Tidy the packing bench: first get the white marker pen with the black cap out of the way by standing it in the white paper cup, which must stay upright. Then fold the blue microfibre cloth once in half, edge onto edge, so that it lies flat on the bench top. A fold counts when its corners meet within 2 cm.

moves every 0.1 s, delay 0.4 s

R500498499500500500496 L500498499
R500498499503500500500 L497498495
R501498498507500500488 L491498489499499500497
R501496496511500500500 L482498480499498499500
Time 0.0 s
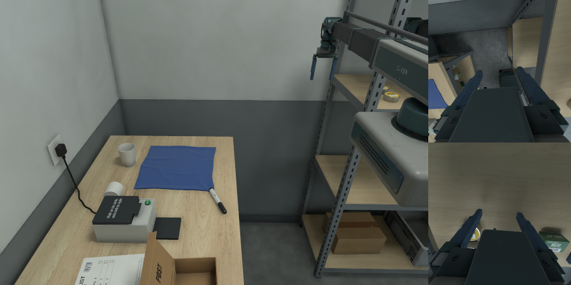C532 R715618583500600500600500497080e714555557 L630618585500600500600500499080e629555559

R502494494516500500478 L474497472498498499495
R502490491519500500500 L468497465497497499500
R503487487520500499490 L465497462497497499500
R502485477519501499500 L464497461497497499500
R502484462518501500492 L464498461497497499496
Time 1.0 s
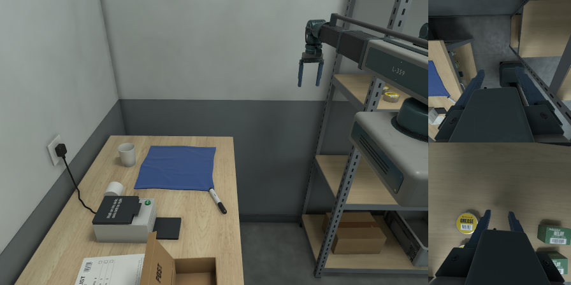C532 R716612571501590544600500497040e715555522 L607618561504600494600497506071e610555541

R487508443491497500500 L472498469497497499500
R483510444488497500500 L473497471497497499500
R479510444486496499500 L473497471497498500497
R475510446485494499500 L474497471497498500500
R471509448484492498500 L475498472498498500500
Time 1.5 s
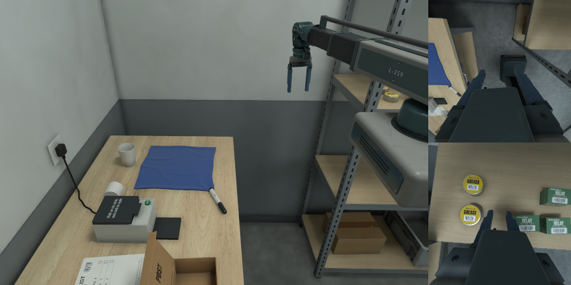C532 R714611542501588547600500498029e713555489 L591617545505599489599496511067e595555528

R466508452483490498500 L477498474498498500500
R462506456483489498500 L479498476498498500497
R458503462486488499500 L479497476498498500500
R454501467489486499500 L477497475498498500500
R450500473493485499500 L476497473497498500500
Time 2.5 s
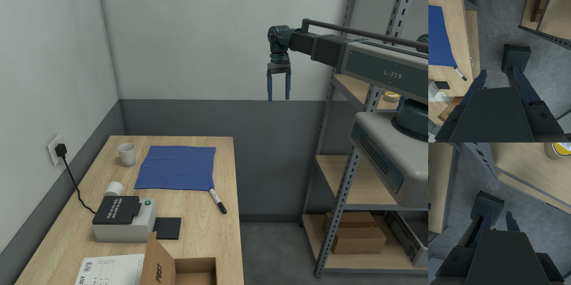C532 R677618497500600504595499532029e688555471 L564616518508598481598496519058e572555508

R443499492501486503500 L476497472497498500500
R444499492501485503500 L475497472497497500500
R444498491501485504500 L475497472498498500500
R443498491501486506500 L474497471498498500496
R443497491502486507500 L474496470497498500500
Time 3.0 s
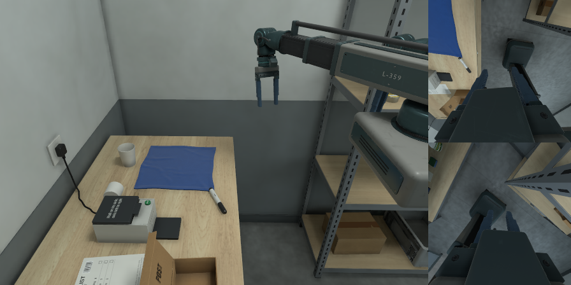C532 R647618492498600504584499555029e665555468 L551616504510597477597496524055e561555498

R443496491503486509500 L474496470497497500500
R443495491503485511500 L473496470497497500500
R443493491504485512500 L473496469497498500496
R444491492505486513500 L473496470497498500500
R445489492505486514500 L474496470497498500500
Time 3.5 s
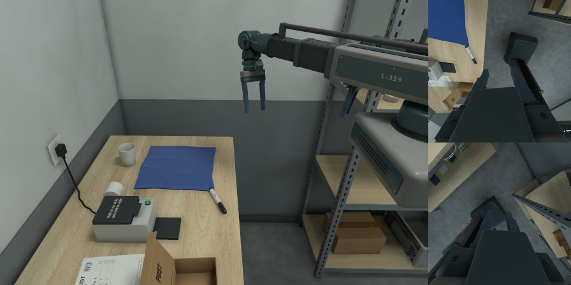C532 R617617488488599506566503575029e644555467 L537615490511596473596496528051e548555488

R447487493505487514500 L474496471497498500500
R450486494506488514500 L475496472497498501497
R451483494507489515500 L475496473497498501500
R451481494507489516500 L476496473497498500500
R453479494507489516500 L477496473497498500500
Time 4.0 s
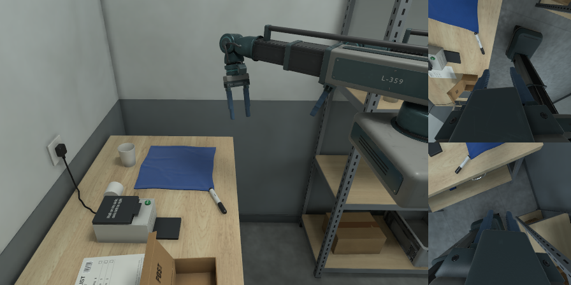C532 R586614485466594508543509590029e629555464 L522614474514594469595497532047e535555478

R453478495508490516500 L477496473497498500500
R460479496508492514500 L480497477498498500500
R471482497506494511500 L485497483498498501497
R483487497504496508500 L492497489
R494493498
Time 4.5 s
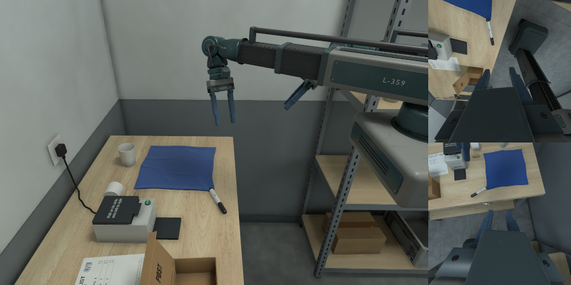C532 R560605482441580509522505597029e619555462 L508613461515592465593499536044e522555469

L500498498500500500497
L501498499500500500497
hold
hold
L501498500
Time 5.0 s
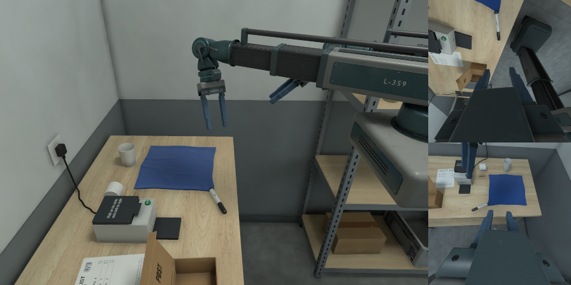C532 R549599481430571510514500599029e614555461 L503613454515592463592500538041e516555465

hold
hold
R502499499
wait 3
L501499499
R502502499e500504501 L501502499e499504500
R502507500e500509501 L501507499e499509500
R501512500e499514501 L501512499e499514500
R501517499e499518501 L501516500e499518500
R501521499e498521500 L501520500e500521499
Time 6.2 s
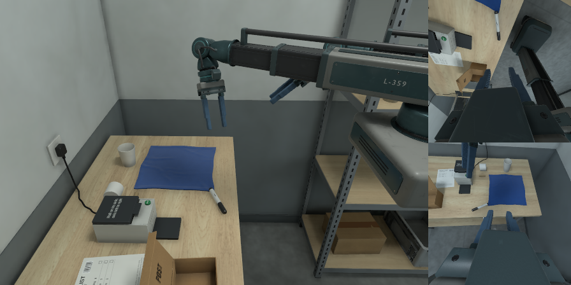C532 R549599481430571510514500599029e615555461 L502613455515592463592500538041e515555465

R501525499e497523501 L502524500e500523498
R501528499e496523501 L502528499e502523496
R501527499e497523501 L501527499e501523496
R502526500e498523501 L501527499e500523498
R502525500e499523501 L501526500e499523500
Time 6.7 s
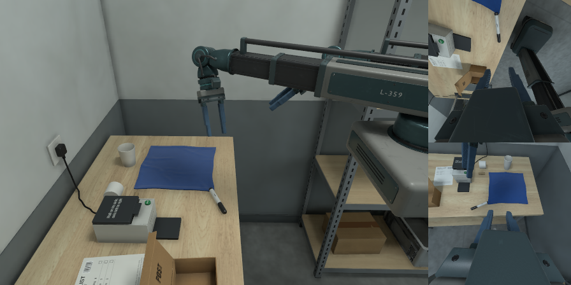C532 R549607481430571510514500599029e615562461 L502620455515592463592500538041e515562465

R501525500e498523501 L501526500e500523499
R501525499e498523500 L501526499e499523499
R501525499e498523500 L501526499e499523499
R501525499e499523500 L501526499e500523499
R501525499e499523501 L501526500e500523500
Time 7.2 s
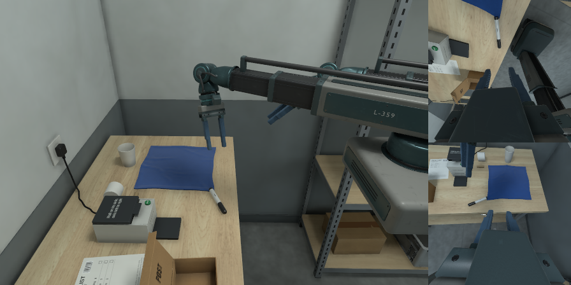C532 R549620481431572510514500599029e614575461 L502633454514592464592500538041e516575464

R501525499e499523501 L501526500e500523499
R501525499e499523501 L501526500e500523499
R501525500e499523501 L501526499e500523499
R501524500e499523501 L501525499e500523499
R502525500e499523501 L501527499e500523499
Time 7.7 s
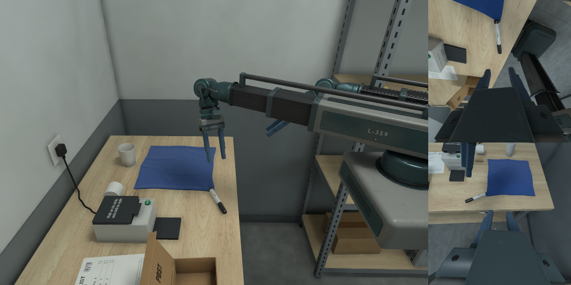C532 R549633481431572510514500599029e614588461 L502646454514592464592500538041e516588464

R502525499e499523500 L501526500e500523500
R501525499e499523500 L501526500e500523500
R501526499e498523501 L501527500e500523499
R501525500e499523501 L501526499e500523499
R501524500e499523501 L501526499e500523499
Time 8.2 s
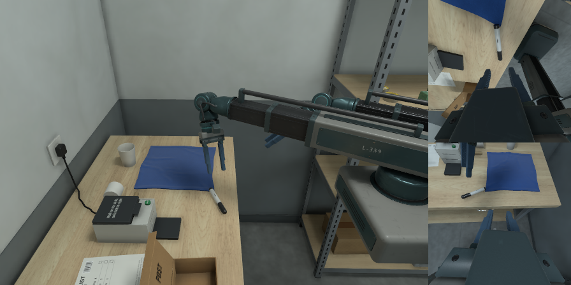C532 R549645481431572510514500599029e614600461 L502658454514592464592500538041e516600464

R501525499e499523501 L501526499e500523499
R501524499e499523500 L501525500e499523500
R501520499e501523500 L501521499e498523502
R501515500e502520500 L501516500e498520503
R501510500e501512500 L501510500e499512501
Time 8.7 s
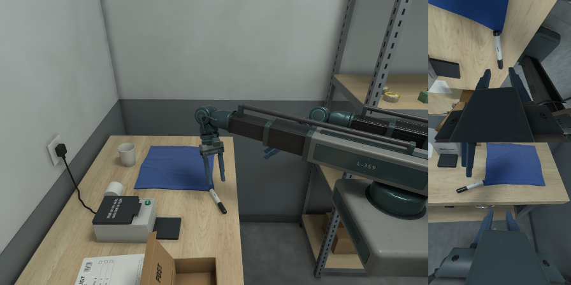C532 R549658481431572510514500599029e614613461 L502671454514592464592500538041e516613464

L501503499
hold
hold
R501499499
hold
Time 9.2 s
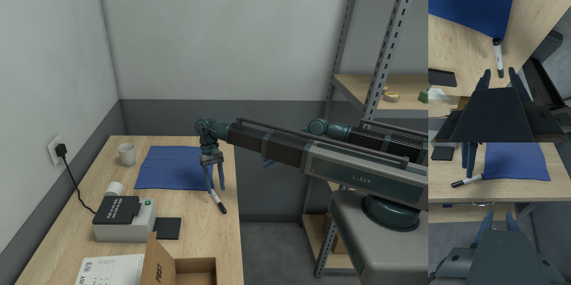C532 R549668481430571510514500599029e615623461 L502681455515592463592500538041e515623465

hold
R501502500e500504501 L501502500e499504500
R501509500e500511501 L501509500e499511500
R501517500e499518500 L501517500e499518500
R501521499e499522500 L501521499e500522500
R501520499e499522500 L501520499e500522500
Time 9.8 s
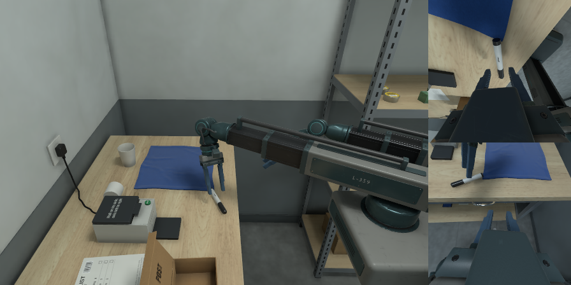C532 R549668481430571510514500599029e615623461 L502681454515592463592500538041e515623464

R501514499e499515500 L501513500e499515500
L501504500
hold
hold
hold
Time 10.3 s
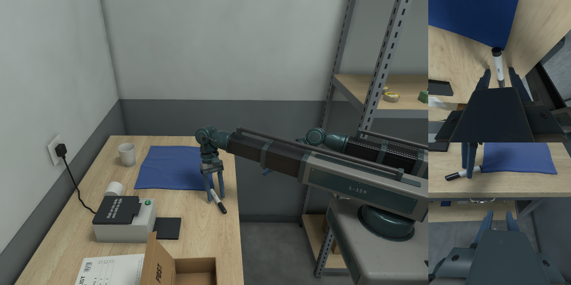C532 R549677481430570510514500599029e615632461 L502691454515592463592500538041e515632464

L501498499500500500460
hold
hold
hold
hold
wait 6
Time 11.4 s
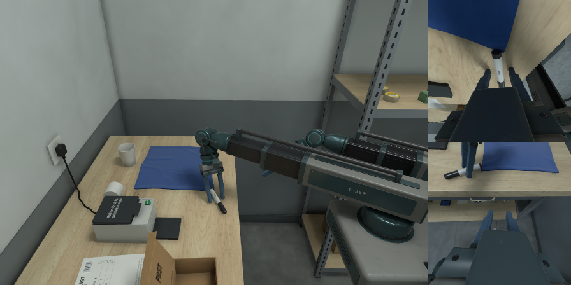C532 R549678481430571510514500599029e615634461 L502691454515592463592500538041e515634465

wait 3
R501496500 L501496500
R501489500e499491501 L501489500e500491500
R501481499e499483500 L501481500e500483500
R501473499e501478500 L501473499e499478502
R501469499e503477500 L501468499e498477504
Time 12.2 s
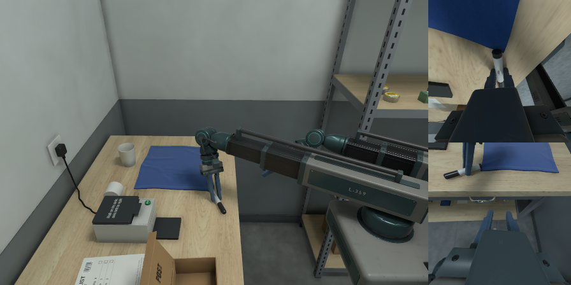C532 R549678481430571510514500599029e615634461 L502691454515592463592500538015e515634465

R501470500e502477500 L501469500e498477503
R501471500e501477500 L501470500e499477502
R501472499e500477500 L501471499e499477500
R501472499e500477500 L501471499e499477500
R501475499e498477501 L501473500e500477499
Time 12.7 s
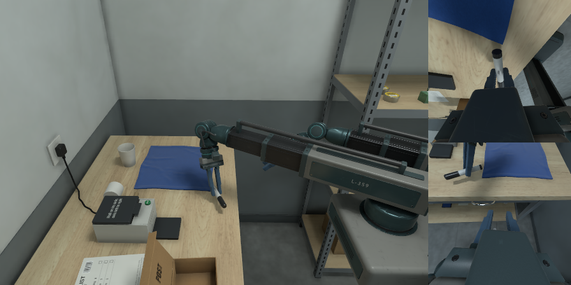C532 R549669481429570510514500599029e615625460 L502683454516591462592500538015e515625465

R501482500e496480501 L501480500e501480497
Re497489501 L501489499e501489497
R501497499 Le500498498
hold
hold
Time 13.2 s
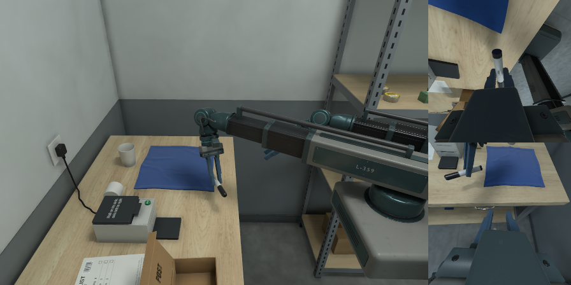C532 R549656481429570510514500599029e615613460 L502670455516591462593500538015e515613465

L497501502502499503500
L492503505504497507500
L486505509507496511500
L482506512509495514500
L479505513510494515500
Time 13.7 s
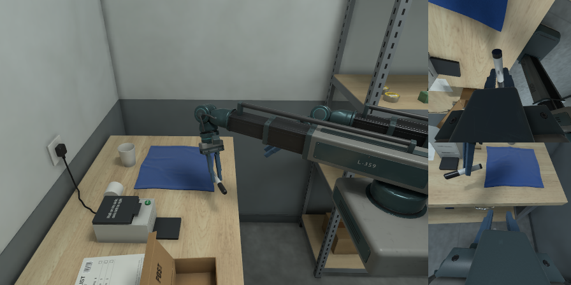C532 R549655481430571510514500599029e615610461 L502668454515592463592500538015e515610465

L477503513511493515500
L476501515511493515500
L475499516511494515500
L474497516512494514500
L473495516512494514500
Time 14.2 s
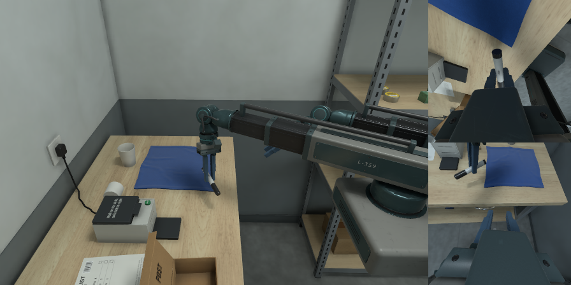C532 R549654481430571510514500599029e615610461 L495671460500597475588512546015e517610462

L473492517512494513500
L472490518513493513500
L471488518513493513500
L471486518513494513500
L472484518514495513500
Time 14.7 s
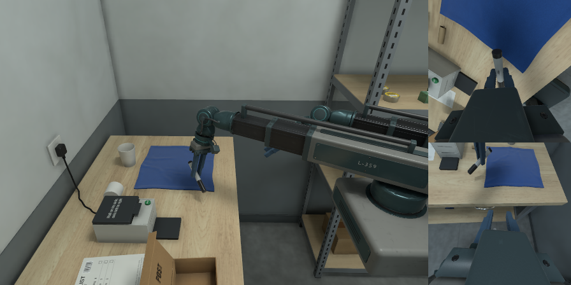C532 R549654481430571510514500599029e615610461 L481671468477597494577522560015e518610459

L472482517514495512500
L472480517514494512500
L471479518514494512500
L469477520515495511500
L467475521516496511500
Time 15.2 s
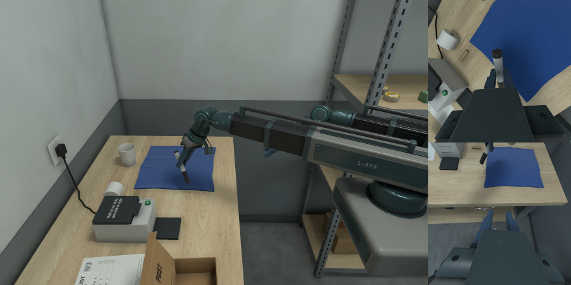C532 R549654481430571510514500599029e615610461 L466666478456589512564522573015e516610458

L463474523515496511500
L459473525514496510500
L456477527512497508500
L455481528510498506500
L454486528507499504500
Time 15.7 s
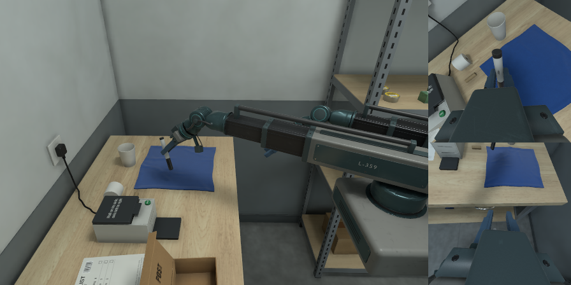C532 R549654481430571510514500599029e615610461 L449656488438573528553513584015e511610458

L454489529504499503500
L454491529503499503500
L456492528
L461494524502500501500
L468495520
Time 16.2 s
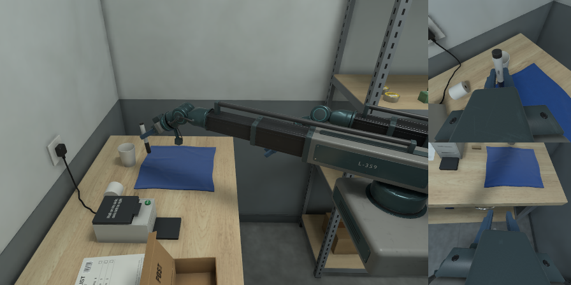C532 R549654481430571510514500599029e615610461 L426647502428558538548502588015e495610467

L476495515501500501500
L484496510
L492497505
L498497501
hold
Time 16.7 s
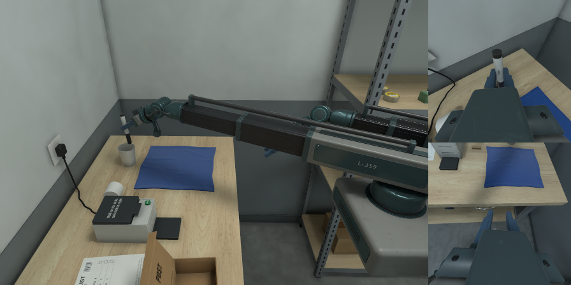C532 R549655481430571510514500599029e615610461 L404645516426555539547500588015e474610479

hold
hold
hold
L502497498
hold
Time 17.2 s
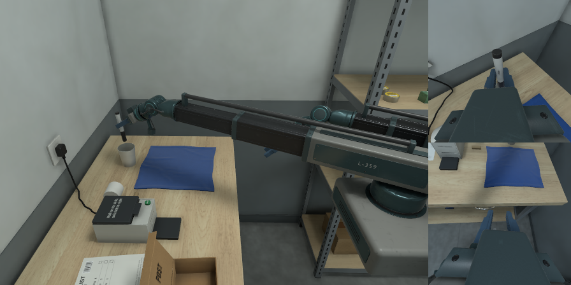C532 R549655481430571510514500599029e615610461 L400645519426554539547500588015e469610482

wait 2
R501500499 L501498500
R501504499e498506501 L501503500e499506500
R501512499e498513501 L501510499e499513500
R501519500e498519501 L501518499e499519500
R500526500e496523501 L501524499e498523501
R501529500e495524502 L501527500e497524502
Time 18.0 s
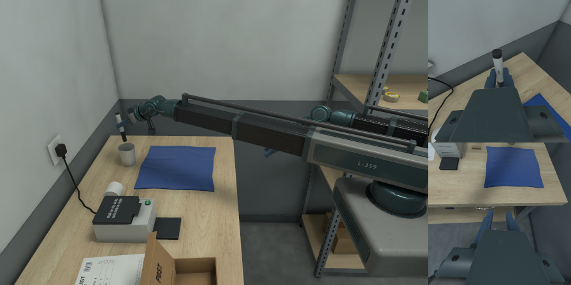C532 R549655481430571510514500599029e615610461 L400645519426554539547500588015e470610482

R501527499e496523501 L501526499e497523501
R501524499e498523500 L501523499e498523501
R501524499e498523501 L501523499e499523500
R501525499e498523501 L501523499e499523501
R501524500e498523501 L501522499e499523500
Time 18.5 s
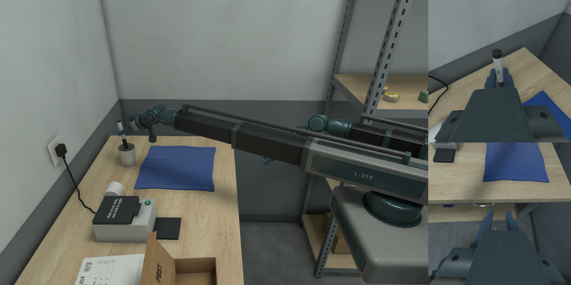C532 R549665481431572510514500599029e614620461 L400655519426555539547500588015e469620482

R501520500e501523500 L501518499e501523500
R501513500e502518500 L501511500e501518499
hold
hold
R501498499
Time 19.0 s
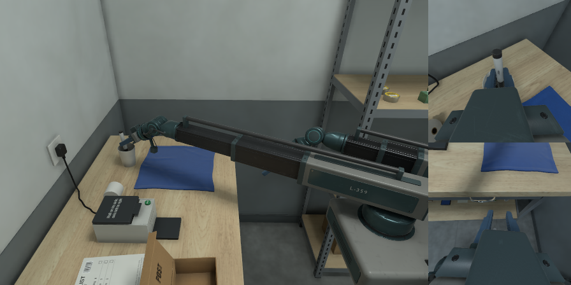C532 R549678481431572510514500599029e614633461 L400668519426555539547500588015e469633482

L501498499
hold
L501498499500500500514
L501498499500500500509
hold
